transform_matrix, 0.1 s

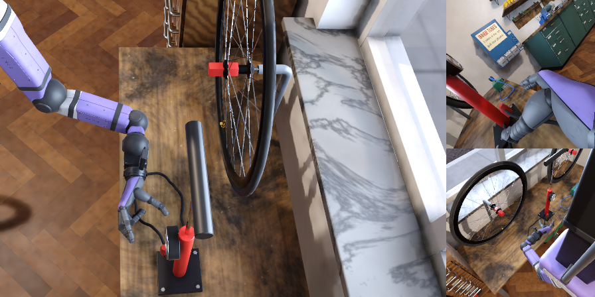R 402 358 89, 80 57 -18, 58 -81 0, 93, tips 15 -10 122, 24 103 119, 6 105 123, -9 31 78, -19 33 71. Base. Camera 830 351 1282, -47 17 -86, 11 98 13
matrix: 0.147 0.582 0.800 0.402 0.102 -0.813 0.573 0.358 0.984 -0.003 -0.179 0.089; gripper: 0.093; thumb: 0.015 -0.010 0.122; index: 0.024 0.103 0.119; middle: 0.006 0.105 0.123; ring: -0.009 0.031 0.078; little: -0.019 0.033 0.071
base: 0.000 0.000 0.000

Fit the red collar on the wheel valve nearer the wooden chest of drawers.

matrix: 0.118 0.542 0.832 0.419 0.074 -0.840 0.537 0.369 0.990 -0.002 -0.139 0.077; middle: 0.005 0.105 0.123; little: -0.018 0.033 0.071
